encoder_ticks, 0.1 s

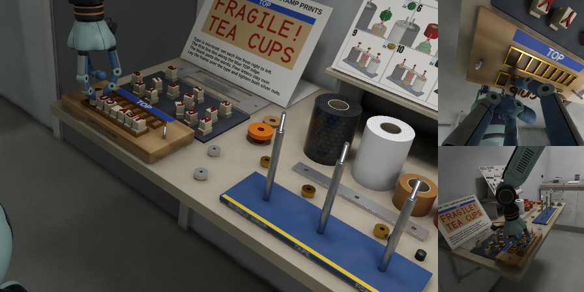R joints -20 15 122 -18 42 129, 339 92 66, -6 -18 -98, -8 -98 18, 27, tips 0 28 102, 15 8 147, -16 9 146. Torso joints 230. Base. Camera -232 -695 589, 66 50 -56, 66 -74 11
1820,2221,3434,1847,2528,3514,27,0,28,102,15,8,147,-16,9,146,230,0,0,2048

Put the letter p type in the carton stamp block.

1854,2186,3491,1895,2428,3450,13,0,28,102,14,9,145,-14,9,146,230,0,0,2048
